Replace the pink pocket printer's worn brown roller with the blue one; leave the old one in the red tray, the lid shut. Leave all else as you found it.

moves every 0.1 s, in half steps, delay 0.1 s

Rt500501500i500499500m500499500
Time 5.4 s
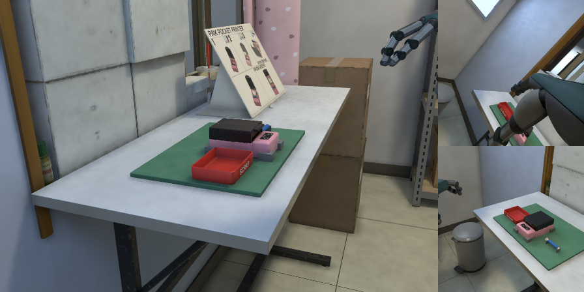C519 R582528418455588486413453483096t515488623i521606624m504606625e569432420

R484506509499504502500t500511501i500488501m500488500
R457516525500512504500i500487501
R434526539502518505500t500514501i500487500m500488500
R419534550502520505500t500513500i500488500m500488500
R412536555501522507500t500513500i500488500m500488500
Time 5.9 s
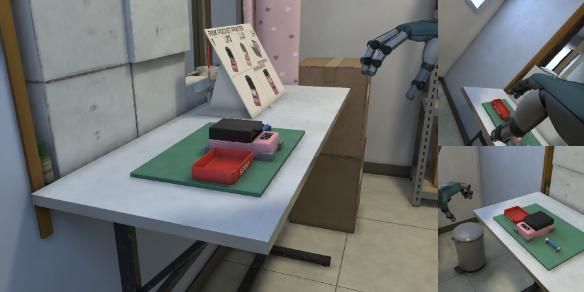C519 R569533426450586492414450493071t515504625i521589625m504591625e567431430

R409536556501520507500t500512500i500488500m500488500
R411536557502516508500t500512500i500488500m500488500
R411534557503516506500t500510500i500489500m500488500
R411534557503514506500t500509500i500495500m500493500
R411534557502512508500t500502500i500496500m500495500
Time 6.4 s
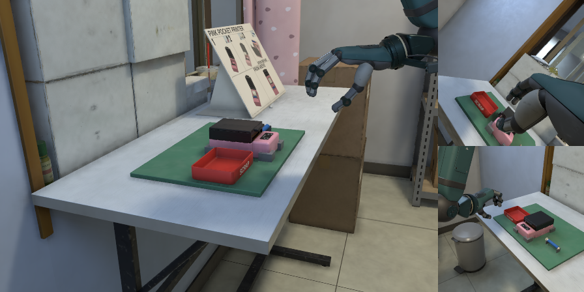C519 R544543440444583502418444505037t515520624i521571625m504573625e567432443

R420532552503510506500t500503500m500497500
R432526543503508506500t500503499i500497499
R455516528t501517496i500489497m500494498
Rt500507499i500495499m500497499
R500500504500500500500t501515496i500491498m500494498
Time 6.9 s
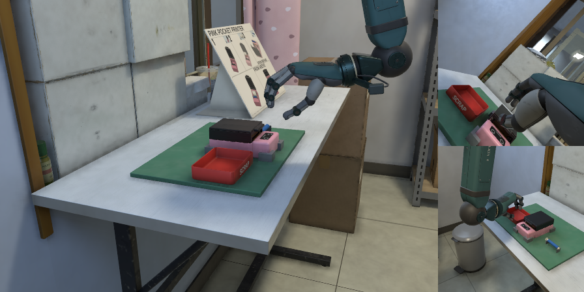C519 R528549449440580507421440509018t516532622i521563623m504567624e569437449

R502500501t499492502i500506502m500502501
R500500500500500500500i500507502m500503501
R502508508500502500500
R505520521500504500500
R508526527500506500500
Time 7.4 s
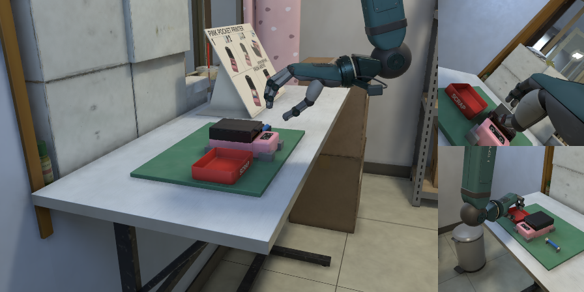C519 R529550451440580508421440510029t515525624i521569626m504569625e569437449

R509526530500506500500
R507518522500506500500
R503508511
hold
hold
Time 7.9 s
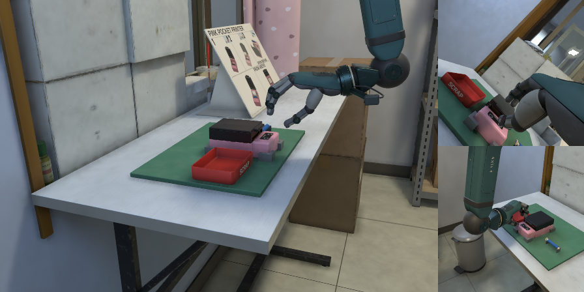C519 R530555456441580510421440514030t515524624i521569626m504569625e571443453

R497502501
R477512508
R459524517501502498500
R453528520
R456524519500502500500
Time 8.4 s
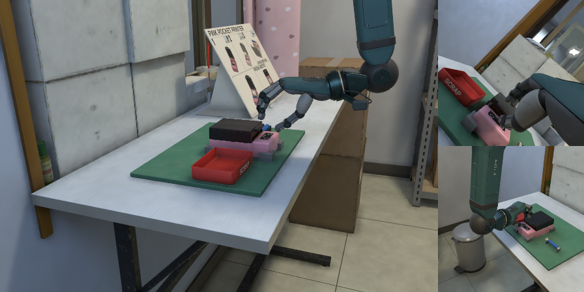C519 R524559458441580511421440514030t515524624i521569626m504569625e572444453

R464512517500502500500
R470500513499502497500
R474482511498502492500
R474462511498502487500t501499500
R465442515496502482500
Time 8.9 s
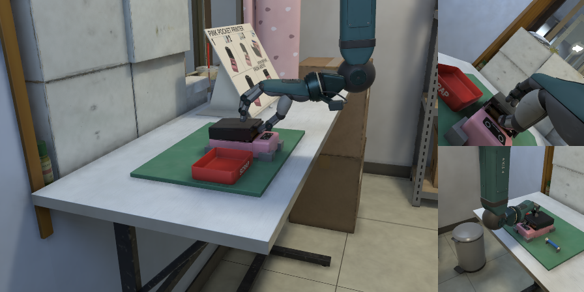C519 R515558462444582511419443516030t515524624i521569626m504569625e572445454

R451430519494502477500
R436432527495502472500
R426442533495502472500t500501500
R419458536494502474500
R422474535494504474500
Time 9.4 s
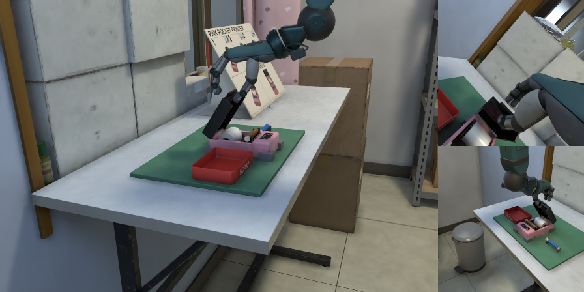C519 R498542469466594508408466520030t516524624i521569626m504569625e567418458

R434488530495502479500
R451498524497502485500
R475502514
R493500505
hold
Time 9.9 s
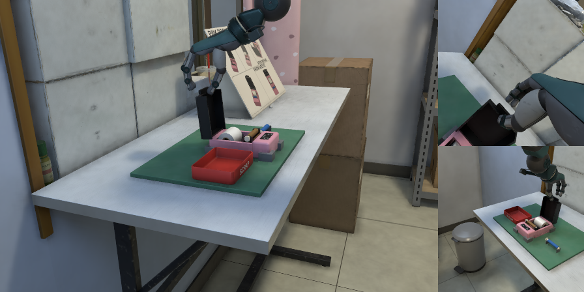C519 R487541474478597505405477523030t516524624i521569626m504569625e567419459

R500500500500500500500
hold
hold
R523488492496502491500i500499500
R544476485491504484500t500510498i500493498m500497499
R559478479488506476500t500503500i500497500m500497500
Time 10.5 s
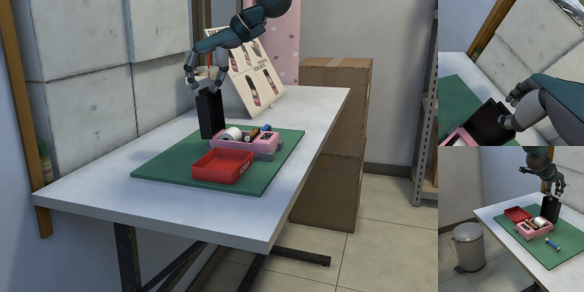C519 R492539472484599503404484524027t516526624i521568625m504569625e567413459

R565490476486506472500t501514497i500491498m500496499
R561506476486508472500t500498501i500501501m500499501
R553520476486508472500
R551534477487508470500
R550548479487510470500i500502500
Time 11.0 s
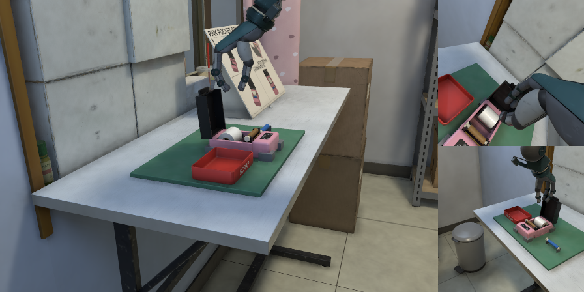C519 R507541466506599492405509531021t516530624i521565625m504566625e567405458

R538562484488510476500
R524570490491510479500
R512568495492508485500t500499500
R506558497496506491500
R503534499497502496500
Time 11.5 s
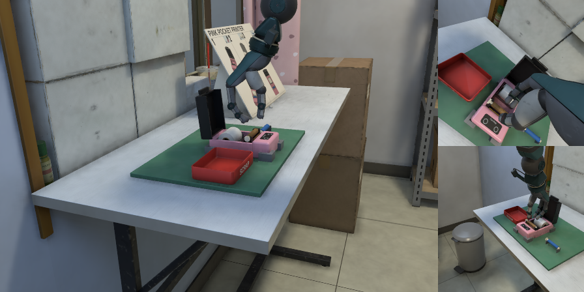C519 R515557463525595481412530537023t515528624i521566625m504566625e567418457

hold
R499500502500500500500
R500500500
hold
R500502500t500501500
R500510500t500507498i500496499m500497499
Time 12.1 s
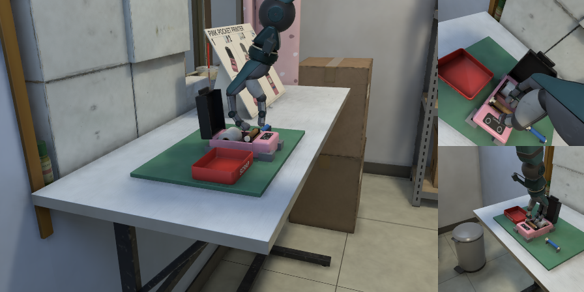C519 R515560463526595481413531537024t515527624i521566625m504566625e567423457

R501518498t500502500i500498500m500498500
R501520498t501509498i500495499m500497499
R500518500t501516495i499490497m500495498
R502514501t500498501i500501501m500501500
R502508501m500502501
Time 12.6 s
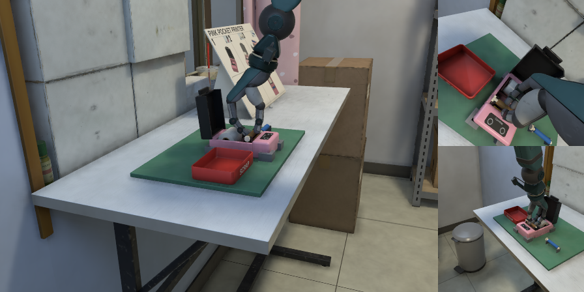C519 R515565463526595481413531537006t516539621i521560624m504562624e568427457

R502506501t499489503i501506502
hold
R500502500t500498500i500501500
Ri500499500
Rt500506500i500493500m500497501
Rm500496501
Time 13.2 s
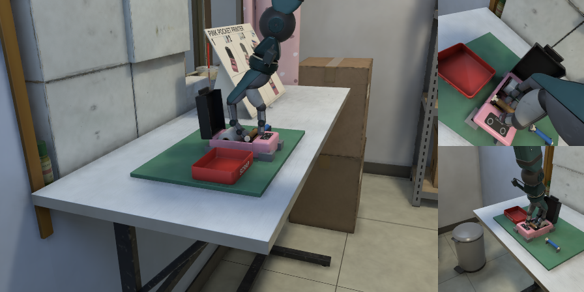C519 R515565463526595481413531537020t515529624i521565626m504563625e568428457

Ri500493499m500496500
Rt500507499i500498499m500499499
Rt500508499m500500499
hold
Rt500508499
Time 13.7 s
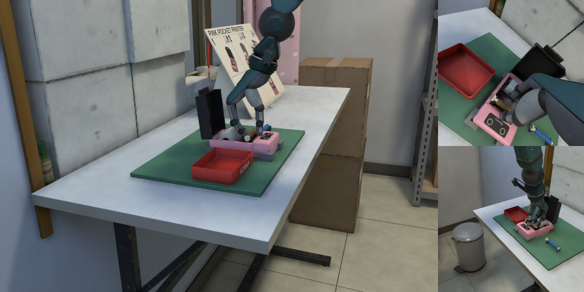C519 R515565463526595481413531537013t515533625i522560626m504561625e568428457

Rt500508499
Rt500508499
Rt500507499
Rt501509497i499496499m500498499
Rt501513496i499493498m500497499
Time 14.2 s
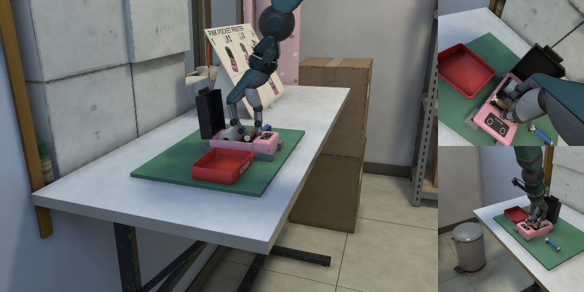C519 R515565463526595481413532537011t515535626i522561626m504561625e568428457

Rt502517494i499490497m500495498
hold
Rt502516494
hold
hold
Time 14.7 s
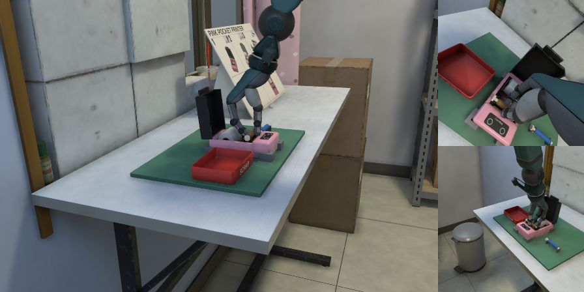C519 R515565463526595481413532537007t515537625i521560625m504560625e568428457

R501498498
R503492499
R503476499
R500464500t501514495i499490496m500495498
R500474500
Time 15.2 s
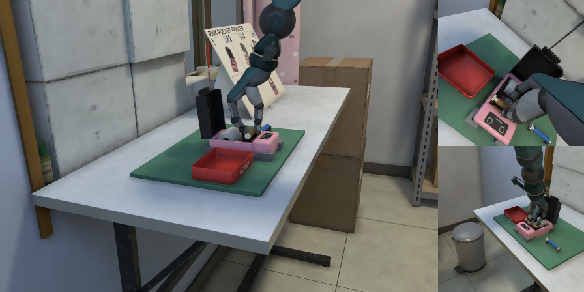C519 R516563463526595481413531537007t515538624i521560626m504560625e567425457

hold
hold
hold
R491488479502494508500
R480478457506486519500
